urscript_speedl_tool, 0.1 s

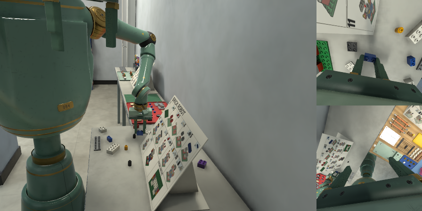R -129 39 429, 0 100 0, -56 0 -83, 110. L -65 514 1026, 0 100 0, -100 0 -9, 31. Base. Camera 567, 2 34 94, 100 -6 0

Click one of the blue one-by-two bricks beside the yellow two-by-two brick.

speedl(in_tool([0.000, 0.000, 0.000, 0.00, 0.00, 0.00]), a=5) # right
rq_move(0) # right
speedl(in_tool([0.000, 0.000, 0.000, 0.00, 0.00, 0.00]), a=5) # left
rq_move(255) # left
set_base([0.000, 0.000, 0.00])
